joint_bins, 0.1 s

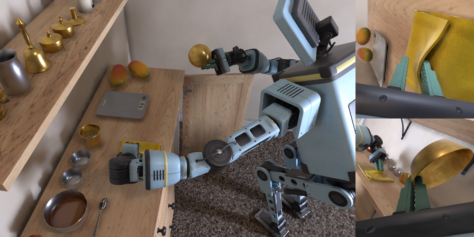R joints 99 -13 -57 80 -88 23 -81, 480 318 993, 0 99 17, 71 -12 70, 4. L joints 28 84 28 34 127 -105 -4, 371 739 841, 58 -59 -57, -40 40 -82, 23. Torso joints 231. Camera -258 1027 1687, 56 -43 -71, -61 -79 0

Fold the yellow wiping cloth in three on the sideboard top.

128 128 128 128 128 128 128 0 125 129 134 129 121 127 130 52 128
